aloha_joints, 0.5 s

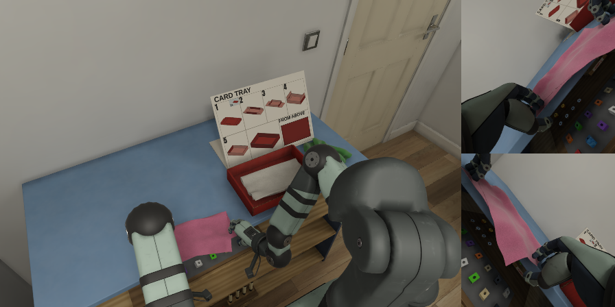R joints 102 11 35 125 31 80 -8, 460 -67 3, 45 10 -89, 87 18 46, 30, tips 13 20 104, 18 59 106, 4 66 106, -10 58 102. L joints 112 -7 -3 130 -19 83 -14, 454 158 3, 45 -5 -89, -89 8 -45, 26, tips 13 -21 105, 17 -59 105, 4 -60 105, -11 -57 102. Torso joints 768. Base. Camera 8 190 911, 63 -33 -71, -46 -89 0
[1.949, -0.117, -0.047, 2.277, -0.336, 1.443, -0.253, 0.32, 0.013, -0.021, 0.105, 0.017, -0.059, 0.105, 0.004, -0.060, 0.105, -0.011, -0.057, 0.102, 1.788, 0.185, 0.617, 2.180, 0.539, 1.396, -0.137, 0.37, 0.013, 0.020, 0.104, 0.018, 0.059, 0.106, 0.004, 0.066, 0.106, -0.010, 0.058, 0.102, 0.768, 0.000, 0.000, 0.000]

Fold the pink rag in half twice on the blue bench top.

[1.969, -0.086, -0.030, 2.266, -0.330, 1.410, -0.278, 0.12, 0.013, -0.030, 0.105, 0.017, -0.049, 0.105, 0.004, -0.051, 0.105, -0.011, -0.048, 0.102, 1.803, 0.189, 0.632, 2.167, 0.545, 1.360, -0.144, 0.20, 0.013, 0.028, 0.105, 0.018, 0.048, 0.105, 0.004, 0.065, 0.106, -0.010, 0.048, 0.102, 0.768, 0.000, 0.000, 0.000]
